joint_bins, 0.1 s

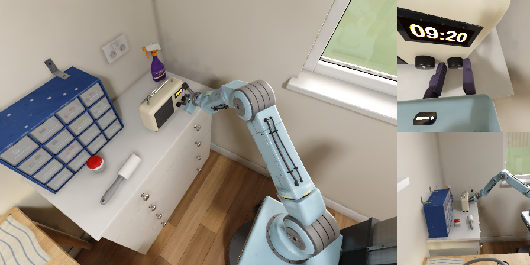R joints 29 50 -3 89 138 32 -16, 725 -336 887, 87 -23 -44, 2 -87 49, 34. Torso joints 451. Base. Camera 265 270 1607, 32 -50 -81, -85 -52 -2

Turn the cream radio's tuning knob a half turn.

126 128 126 129 131 129 126 119 128 128 128 128
